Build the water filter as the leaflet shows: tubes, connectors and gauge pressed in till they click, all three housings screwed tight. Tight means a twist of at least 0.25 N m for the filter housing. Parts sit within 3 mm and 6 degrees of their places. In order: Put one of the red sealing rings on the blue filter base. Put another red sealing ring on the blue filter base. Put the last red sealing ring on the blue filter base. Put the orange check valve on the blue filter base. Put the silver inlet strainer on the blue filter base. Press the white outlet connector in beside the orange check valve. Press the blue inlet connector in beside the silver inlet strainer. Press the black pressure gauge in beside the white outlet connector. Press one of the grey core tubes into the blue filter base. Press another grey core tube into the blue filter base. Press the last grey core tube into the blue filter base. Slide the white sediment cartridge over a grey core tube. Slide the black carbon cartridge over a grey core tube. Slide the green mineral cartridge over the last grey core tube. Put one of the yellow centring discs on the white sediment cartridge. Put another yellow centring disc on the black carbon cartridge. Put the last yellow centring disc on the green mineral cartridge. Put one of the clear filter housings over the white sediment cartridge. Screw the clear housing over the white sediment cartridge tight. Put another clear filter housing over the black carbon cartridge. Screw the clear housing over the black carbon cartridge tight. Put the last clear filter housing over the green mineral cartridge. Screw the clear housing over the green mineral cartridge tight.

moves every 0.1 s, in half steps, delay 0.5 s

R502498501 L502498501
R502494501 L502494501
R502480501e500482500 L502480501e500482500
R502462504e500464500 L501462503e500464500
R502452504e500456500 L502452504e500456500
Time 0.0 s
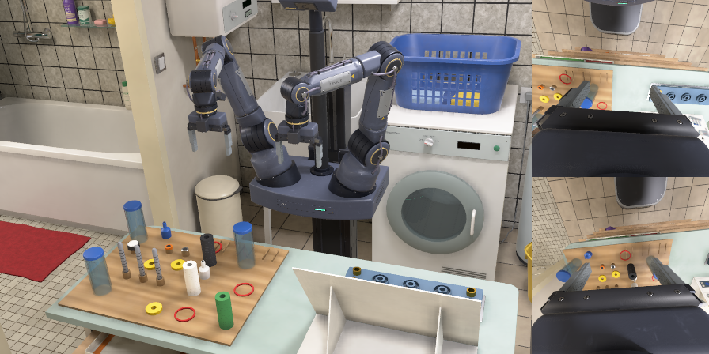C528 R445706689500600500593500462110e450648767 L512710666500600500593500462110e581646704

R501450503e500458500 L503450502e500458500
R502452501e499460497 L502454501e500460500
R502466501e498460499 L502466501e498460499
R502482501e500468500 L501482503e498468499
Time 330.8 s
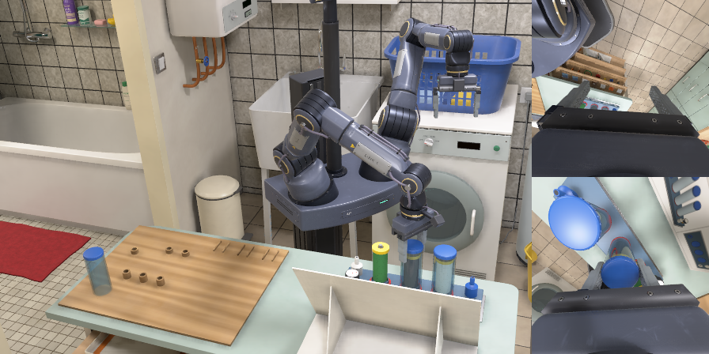C528 R583748594500600500419500441058e524654631 L638697704498598480599500489110e622652791

R497500501500544500500
R497500501500588500500
R497500501500604500500e524486521
R497500501500602500500
R497500501500602500500
R497500501500606500500
R497500501500606500500
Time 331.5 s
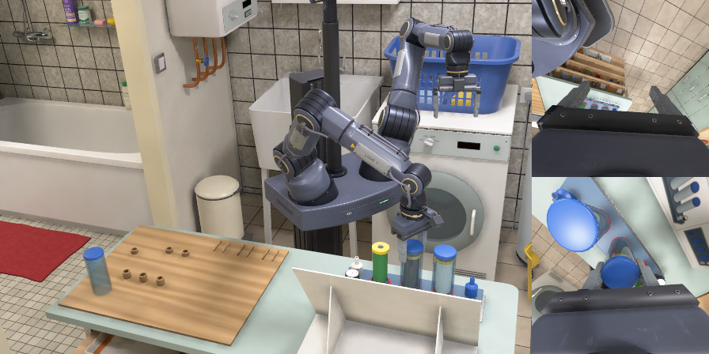C528 R583748594500600500412500452057e524653632 L638697704498598480599500489110e622652791

R496500502500604500500
R496500502500604500500
R494500501500604500500
R494500501500604500500e532496524
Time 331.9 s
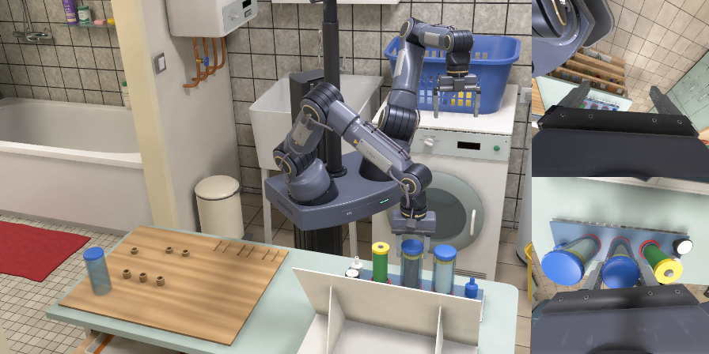C528 R583748594500600500404500528057e529651636 L638697704498598480599500489110e622652791

R496500502502604501500
R496500502502604501500
R496500502502604501500
R496500502502606501500
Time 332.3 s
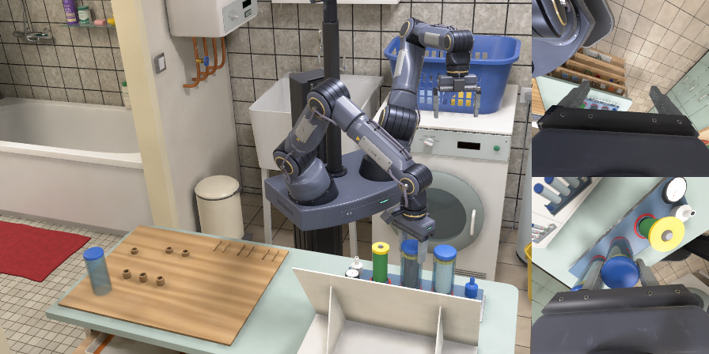C528 R583748594500600500453500588057e534649640 L638697704498598480599500489110e622652791

R496500502502604501500
R496500502502602501500
R496500502502602501500
R496500502500606500500e537506524
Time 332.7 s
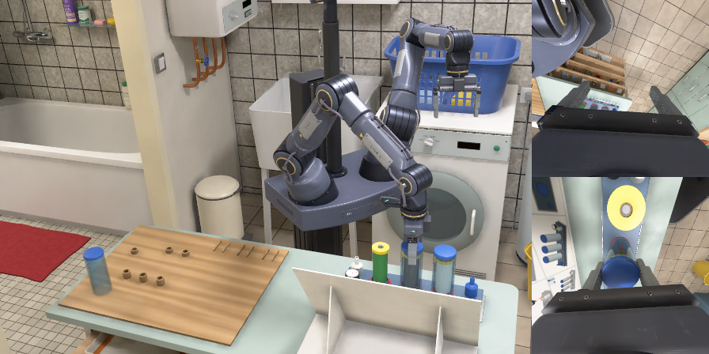C528 R583748594501600500530500595057e540648645 L638697704498598480599500489110e622652791

R496500502500606500500
R496500502500602500500
R496500502500602500500
R496498502500606500500
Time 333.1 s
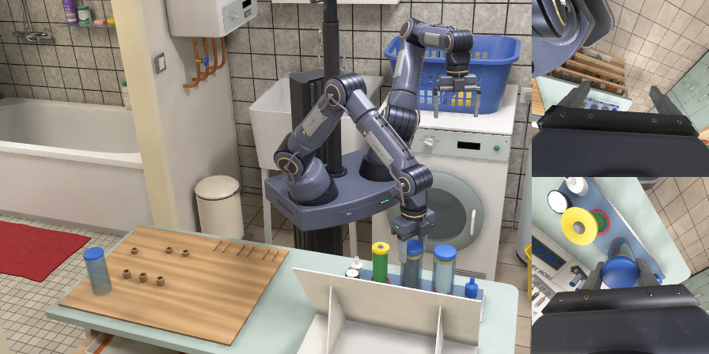C528 R583749594500600500593500536057e547649650 L638697704498598480599500489110e622652791

R498498503500602500500
R498498503502604501500e538520523
R498498503502604501500
R496498502502604501500
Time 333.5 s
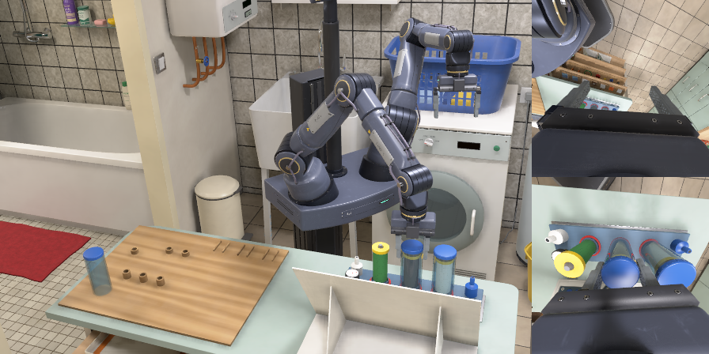C528 R583749594500600500595500469057e553650654 L638697704498598480599500489110e622652791

R496498502502602501500
R496498502502602501500
R496498502502602501500
R496498502502580501500
